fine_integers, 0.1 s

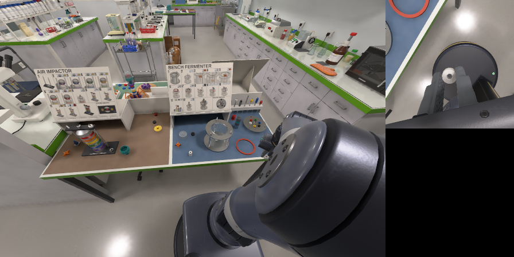R 254 -200 258, 11 -9 -99, -64 -77 0, 19. Base. Head -6 49. Camera 17 145 751, 65 -7 -75, -11 -99 0
25416,-19994,25805,29040,-10481,2048,1894,0,0,0,-1065,8545

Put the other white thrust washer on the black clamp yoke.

25422,-19932,25814,29038,-10482,2046,1397,870,6296,-15,-1064,8545
